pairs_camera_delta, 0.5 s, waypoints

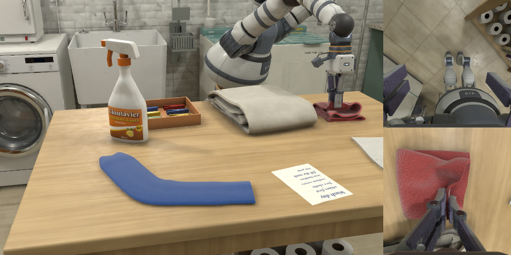R 445 -77 1214, 2 97 24, 16 24 -96, 3. L 554 -434 1644, 0 92 38, -56 32 -76, 120. Camera 1296, 0 -92 -39

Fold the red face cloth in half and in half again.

R: position x=-6 y=+6 z=-11 rotation rx=-0.4 ry=+4.5 rz=+1.9 grip=-3 | L: position x=+0 y=+0 z=+0
